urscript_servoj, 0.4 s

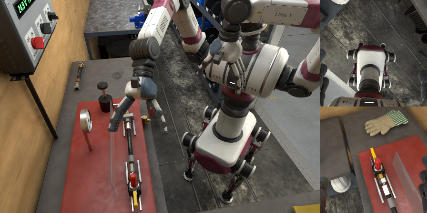R joints 170 8 18 84 5 -26 62, 757 -111 286, 64 37 -67, 50 -87 0, 126, tips 0 -75 145, 23 74 147, 0 74 147, -23 74 147. L joints 170 9 66 82 -28 -93 151, 460 0 333, 0 0 -100, 0 -100 0, 126, tips 0 76 145, 23 -74 147, 0 -74 147, -23 -74 147. Torso joints 124. Camera 1071 182 751, -61 -43 -67, -57 82 0
servoj([2.9589, 0.1480, 0.3087, 1.4677, 0.0945, -0.4608, 1.0793]) # right
rq_move(0) # right
set_thumb([0.000, -0.075, 0.145]) # right
set_index([0.023, 0.074, 0.147]) # right
set_middle([0.000, 0.074, 0.147]) # right
set_ring([-0.023, 0.074, 0.147]) # right
servoj([2.9603, 0.1576, 1.1470, 1.4375, -0.4972, -1.6260, 2.6315]) # left
rq_move(0) # left
set_thumb([0.000, 0.076, 0.145]) # left
set_index([0.023, -0.074, 0.147]) # left
set_middle([0.000, -0.074, 0.147]) # left
set_ring([-0.023, -0.074, 0.147]) # left
set_torso([0.124])

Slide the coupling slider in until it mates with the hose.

halt
